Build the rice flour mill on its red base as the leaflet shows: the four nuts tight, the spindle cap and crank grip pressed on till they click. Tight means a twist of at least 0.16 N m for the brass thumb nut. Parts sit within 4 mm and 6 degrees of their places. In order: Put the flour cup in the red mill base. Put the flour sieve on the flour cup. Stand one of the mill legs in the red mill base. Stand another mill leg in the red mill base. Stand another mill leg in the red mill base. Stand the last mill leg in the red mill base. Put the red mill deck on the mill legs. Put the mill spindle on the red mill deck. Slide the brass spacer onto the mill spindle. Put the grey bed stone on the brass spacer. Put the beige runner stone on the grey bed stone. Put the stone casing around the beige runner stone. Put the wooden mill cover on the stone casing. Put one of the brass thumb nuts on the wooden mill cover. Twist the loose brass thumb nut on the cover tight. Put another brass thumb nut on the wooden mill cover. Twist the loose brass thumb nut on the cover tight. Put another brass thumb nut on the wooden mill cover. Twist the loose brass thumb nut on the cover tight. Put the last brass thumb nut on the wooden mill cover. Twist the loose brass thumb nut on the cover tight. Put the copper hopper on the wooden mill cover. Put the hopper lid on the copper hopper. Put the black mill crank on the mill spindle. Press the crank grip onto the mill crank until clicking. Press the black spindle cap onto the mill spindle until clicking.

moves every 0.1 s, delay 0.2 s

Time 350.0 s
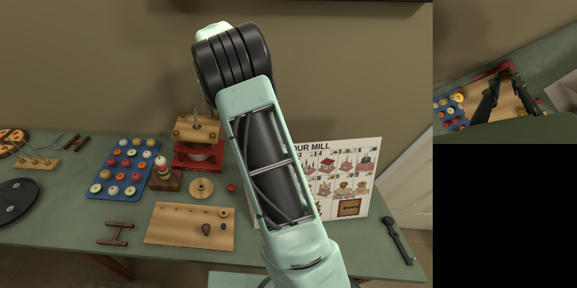C546 R501623411507598518594500466025e507531315 E504546

R500498500502551500500e481525510
R500498500502551500500
R499498500502552500500
R499499500502548500500
R499499500501529500500
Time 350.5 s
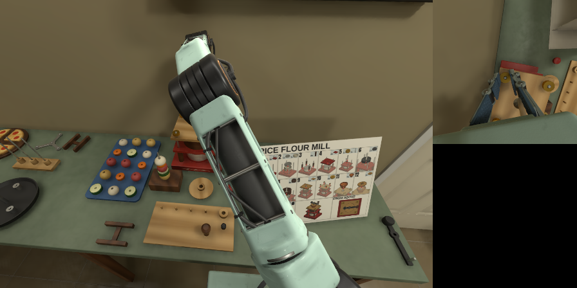C546 R502623411518598504525499403025e497544320 E504546

R499499500501510500500
hold
hold
R499499501501478501515
R499499501500456501510
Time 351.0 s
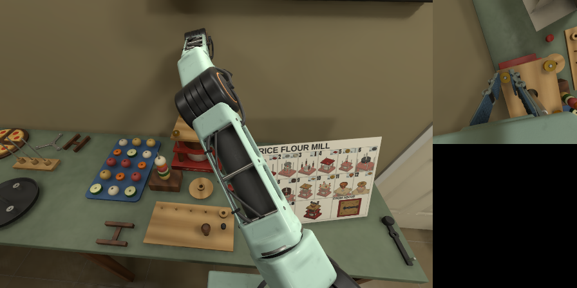C546 R502623411519598497488500401025e498552325 E504546

R499499501500448500500
R501500501500448499500
R501500500500448499500
R500500499499450500500
R500501499499449500500
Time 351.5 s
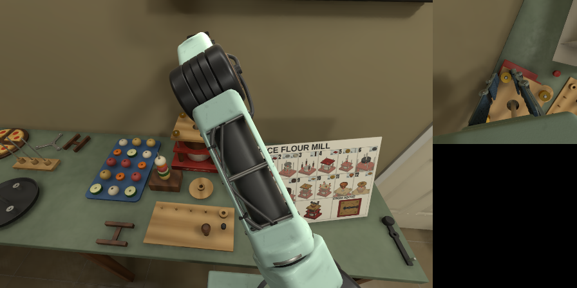C546 R502623412515598513564501423035e499539318 E504546

R500500500500449500500e521484496
R500500500500449500500
R499500500499450499500
R500501500499450499500
R500501499499449500500
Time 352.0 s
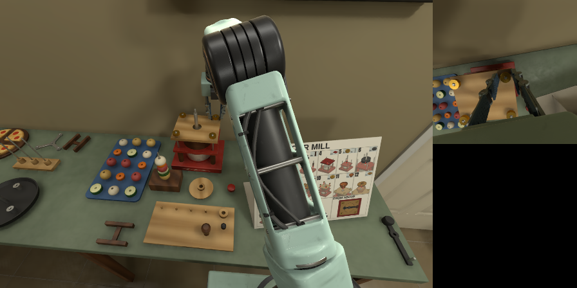C546 R501623411498598520599500511035e510529314 E504546

R500500499499448501500
R500500500500452501481
R500500500500467500500
R500500500500488500500
R500500500500515500500
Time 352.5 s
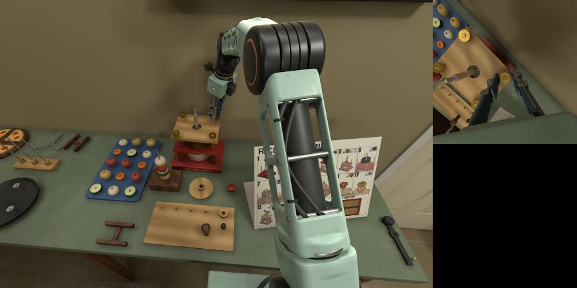C546 R501623411483598510552500586028e524530320 E504546

R500500501500536500500
R500500501500544500500
R500500501501546500500
R500499501501546500500
R500499501501545501500e473502493
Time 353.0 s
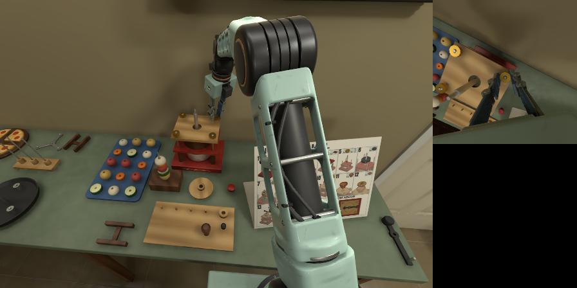C546 R501623411490598516585500553026e521529318 E504546

R500499501501545501500
R500499501501545500500
R500499501500545500500
R500498501501546500500
R500498501501546500500
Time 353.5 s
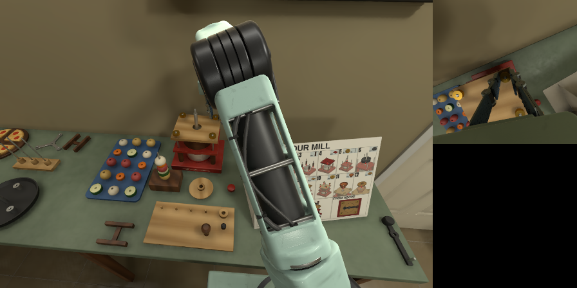C546 R501623411506598518595500470026e507531314 E504546

R500498501501545501500
R500498500502545501500
R500499500502542500500
R499499500501526500500
hold
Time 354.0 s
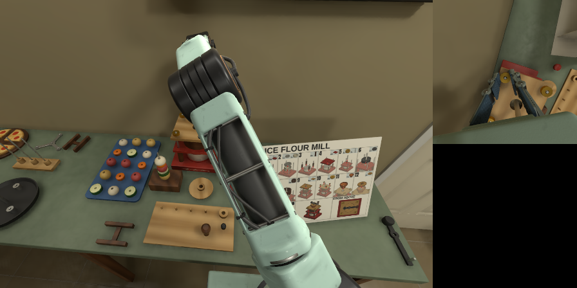C546 R502623411517598508539500408025e498541318 E504546

hold
hold
R499499500500514500500
R499499500500527500500
R499499500501519500500
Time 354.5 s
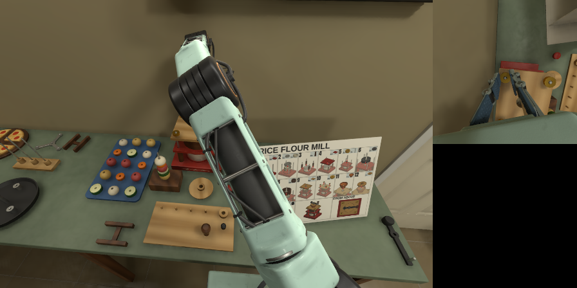C546 R502623411519598504522500402025e497545321 E504546

R499499500501506501500
hold
hold
R499499501500480500514
R499499501500461500511
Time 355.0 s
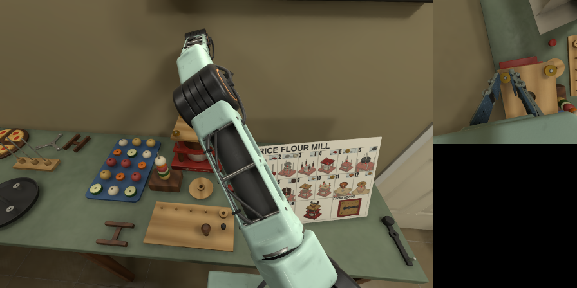C546 R502623411519598500499500400025e497549324 E504546

R500499500500454500500
R501500500500454500500
R500500500500453500500e509477487
R500500500499454500500
R499500500499454500500
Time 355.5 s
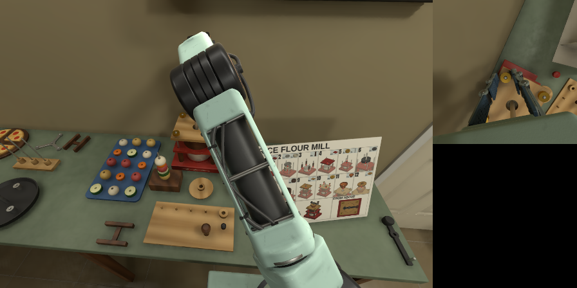C546 R502623411514598513565501424036e499539317 E504546

R500500500500456500481
R500500500500470500500
hold
R500500500500512500500
R500500500500531500500
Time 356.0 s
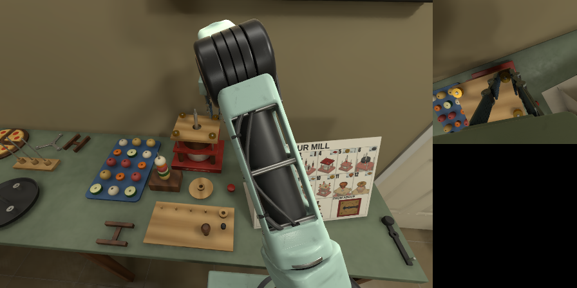C546 R501623412502598519599501485027e508530314 E504546

R500500500500539500500
R500500500501539500500
R500500500501540500500
R500500499501538500500
R500500500500523501500
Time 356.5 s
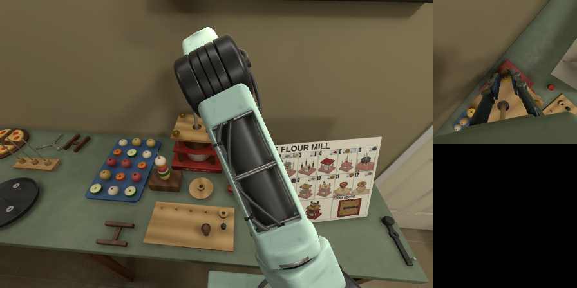C546 R502623411513598514574500432028e501535316 E504546

R499500500500508501500
hold
hold
R500500500500514500500
R500500500500527500500
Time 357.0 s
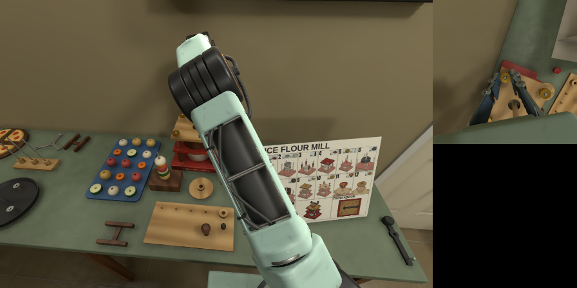C546 R502623411516598510552500414026e498540318 E504546

R500500500500520500500
hold
hold
R500500500501515500500
R500500500501527500500
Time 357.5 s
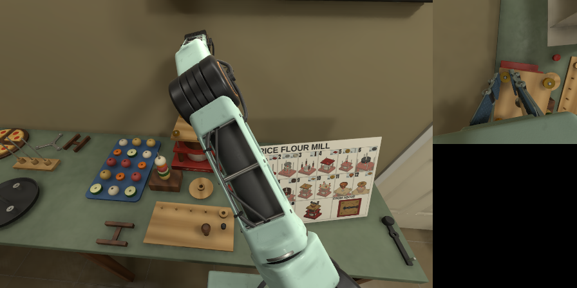C546 R502623411518598505528500404025e497544321 E504546

R500501500500521500500
hold
hold
hold
hold
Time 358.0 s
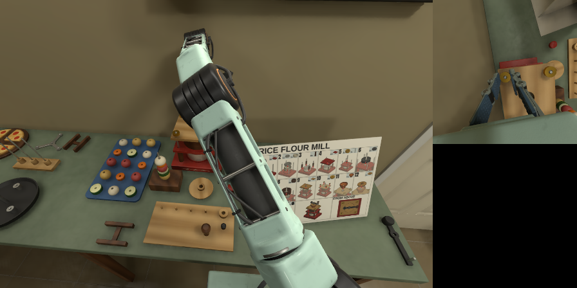C546 R502623411519598500503500400027e497549324 E504546

R500500501500481500514
R500500501500461500509
R500500501500454500500e501474482
R500499500500453500500
R500500500500453500500
R500500500500453500500
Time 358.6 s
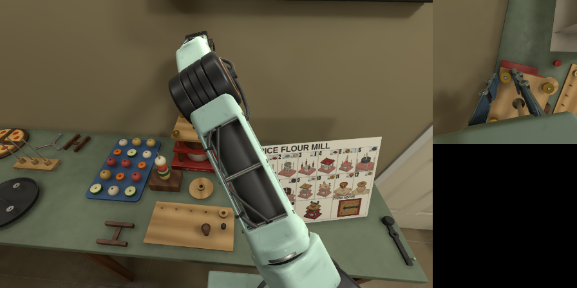C546 R502623411517598509547500412036e498541319 E504546

R500500500499454500500
R500499501499457499481
R500499501500471500500
hold
R500500499500512500500
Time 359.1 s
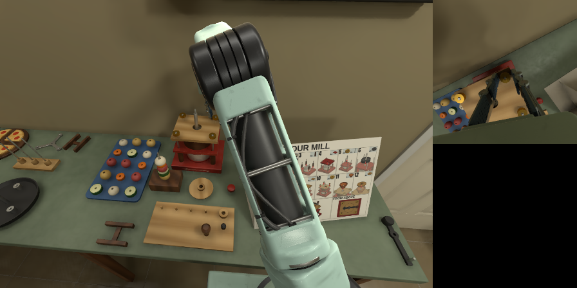C546 R501623412504598519598500479034e507531315 E504546

R500500499500531500500
R500500500500538500500
R500500500500539500500
R500500500500539500500
R499500500501538500500e484519507
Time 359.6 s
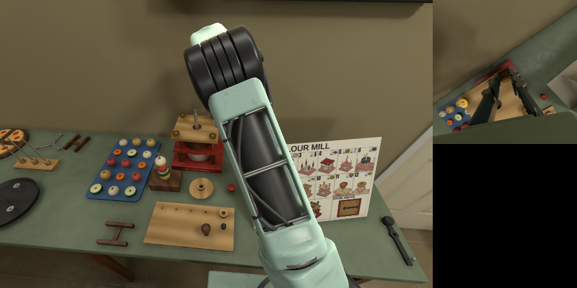C546 R502623411509598517589500454025e504533315 E504546

R499500500501524501500
R499500500501508501500
hold
hold
R499500500500514501500
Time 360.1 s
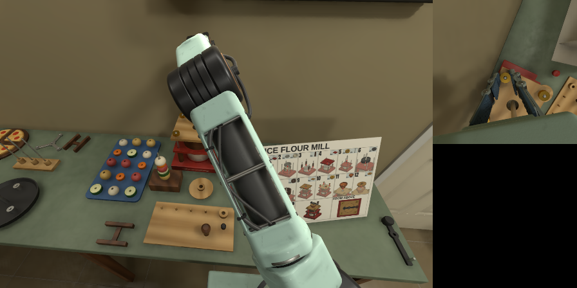C546 R502623411516598511556500417027e498540317 E504546

R499500500500527501500
R499500500500520500500
hold
hold
R500500500500515500500
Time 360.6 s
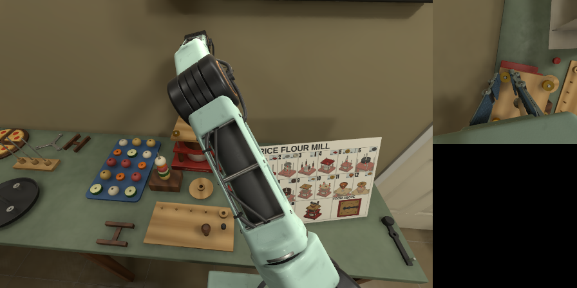C546 R502623411518598506533500405025e497544320 E504546

R500501500501527501500
R500501500501520500500
hold
R500501500500502500500
hold
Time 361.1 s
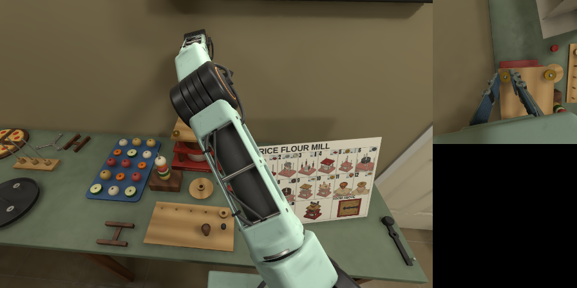C546 R501623411519598502509500400027e497548323 E504546

hold
R500501500500501501516
hold
R500500500500501500500
hold
hold
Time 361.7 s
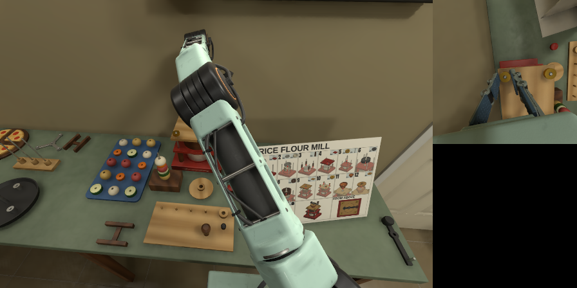C546 R501623411519598501507500400035e497548323 E504546

hold
R501491500
R501482499
R500478491
R500481484
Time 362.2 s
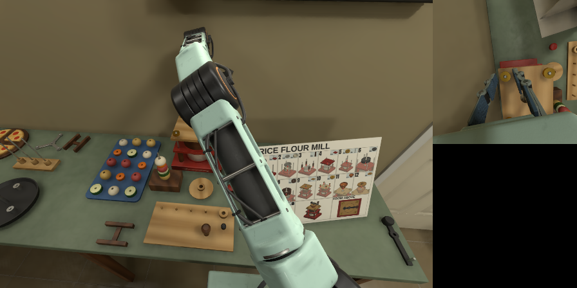C546 R502620411519598501507500400043e497548323 E504546

R505486482500499500500
R514493486500497500508
R528502492500495499500
R540509497500492499516
R552514498500490499500e513489497
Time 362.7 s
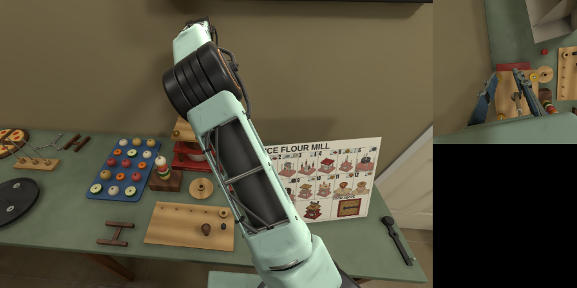C546 R506613404519598503510501401045e497538315 E504546

R560517498500489499509
R563517497500488499500
R563516497500487499511
R562517497500488499500
R563517498501488499511
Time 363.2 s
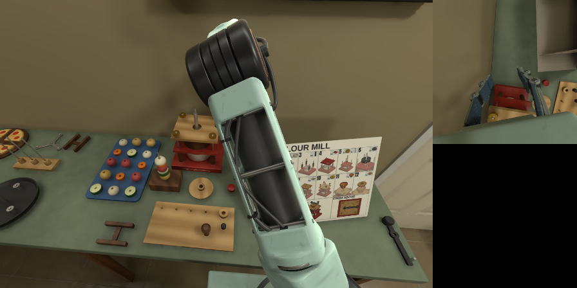C546 R536622402519598507530501405069e506531314 E504546

R563517498501488499500
R564517497500488499511
R562517498500488499500
R563518497501487499511
R562518497501487499500e535507510
